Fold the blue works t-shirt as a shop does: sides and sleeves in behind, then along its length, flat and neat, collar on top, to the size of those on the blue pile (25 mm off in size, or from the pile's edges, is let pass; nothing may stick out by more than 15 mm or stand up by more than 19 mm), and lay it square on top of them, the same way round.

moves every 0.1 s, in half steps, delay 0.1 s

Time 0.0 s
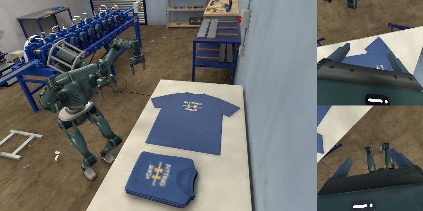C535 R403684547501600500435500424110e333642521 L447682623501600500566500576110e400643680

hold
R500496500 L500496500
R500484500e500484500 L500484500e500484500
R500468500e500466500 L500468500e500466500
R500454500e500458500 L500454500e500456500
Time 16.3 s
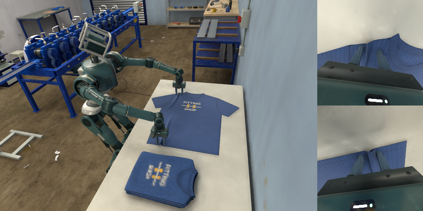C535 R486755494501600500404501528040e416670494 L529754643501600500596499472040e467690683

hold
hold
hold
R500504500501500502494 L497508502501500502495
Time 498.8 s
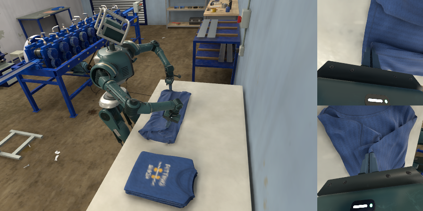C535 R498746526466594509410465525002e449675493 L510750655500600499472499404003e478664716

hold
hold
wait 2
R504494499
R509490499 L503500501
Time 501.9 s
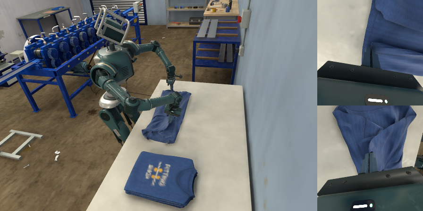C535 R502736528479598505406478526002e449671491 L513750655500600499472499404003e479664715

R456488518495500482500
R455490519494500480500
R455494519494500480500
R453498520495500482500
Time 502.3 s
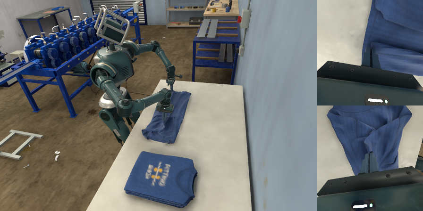C535 R493733532494600501404494527002e439669484 L513750655500600499472499404003e479664715

R453504520495500482500
R455512519495500482500
R457520519496500483500e476502490
R459528518495500486500e480506492
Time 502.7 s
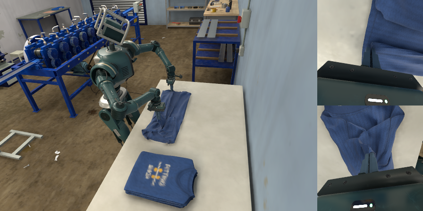C535 R482735536508600497404508527002e432670480 L513750655500600499472499404003e479664715

R462530516495500486500e481516496
R466532514497500488500
R472532512498500489500
R478532510499500491500
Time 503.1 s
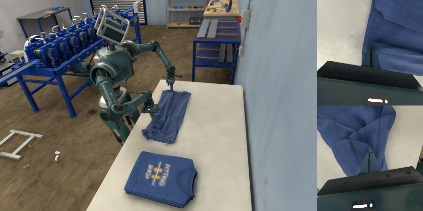C535 R474741539518598494405519526002e427673479 L513750655500600499472499404003e479664715

R481530508497500492500
R486526505497500492518
R489518502
R494510502
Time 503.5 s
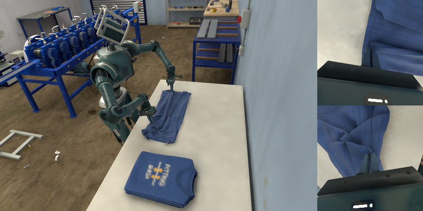C535 R471747541523597493407524526011e425677479 L513750655500600499472499404003e479664715

hold
R498498501
R494488502501500504500
R489476502502500506504
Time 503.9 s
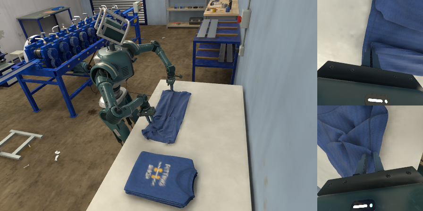C535 R470748541523597493406524526020e424677479 L513750655500600499472499404003e479664715

R488470501502500506500
R487470499503500508500
R490474500503500508500
R494478499500500507503
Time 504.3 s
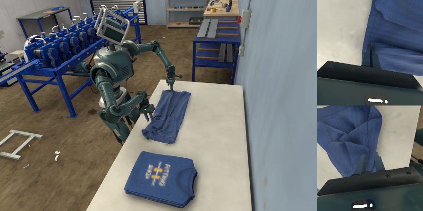C535 R467741541518598495405519526024e424674478 L513750655500600499472499404003e479664715

R497484495500504507500
R497486492502506506500
R498486487502510506500
R497486485503514508504
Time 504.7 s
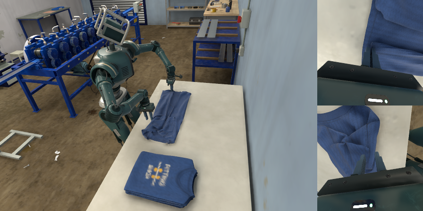C535 R466738540513599495405514529027e424672477 L513750655500600499472499404003e479664715

R496488481503518508500
R495488479503522505500
R496488476503526505500
R495488475502528506500
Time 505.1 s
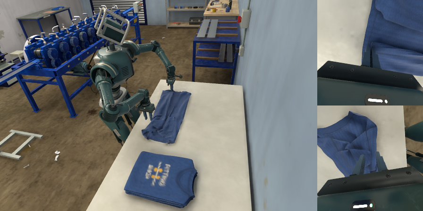C535 R465735536507600496410508544031e421670475 L513750655500600499472499404003e479664715

R495490472502532506500
R495492472503534505503
R494492473503536505500
R492494474502538503504
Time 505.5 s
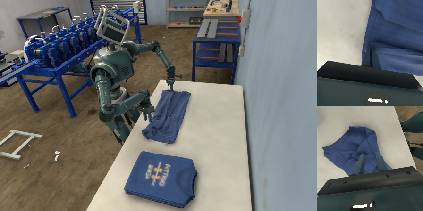C535 R465733529502600497424503565034e416668474 L513750655500600499472499404003e479664715

R495494475503538501500
R496496476503538501500
R496498481501536502500
R496498483501536502500
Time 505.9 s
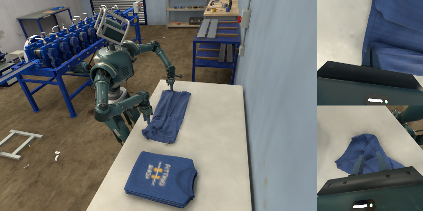C535 R463731524501600499446501584035e411666472 L513750655500600499472499404003e479664715

R497500488500534500500
R496500491500534500500
R497500492500534500500e493492497
R499502491500534500500
